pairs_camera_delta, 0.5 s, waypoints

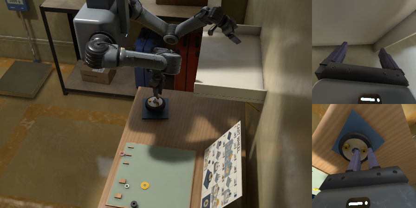R 11 -62 2032, 2 73 69, 65 -53 54, 25. L 441 -383 1841, 66 32 68, -5 -88 47, 94. Base. Camera 1459, -2 -73 -69

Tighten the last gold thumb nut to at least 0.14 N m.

R: position x=+0 y=+10 z=+11 rotation rx=-0.5 ry=-15.9 rz=-14.7 | L: position x=+0 y=+0 z=+0 | base forward=+0 left=+0 turn_left=+0.0
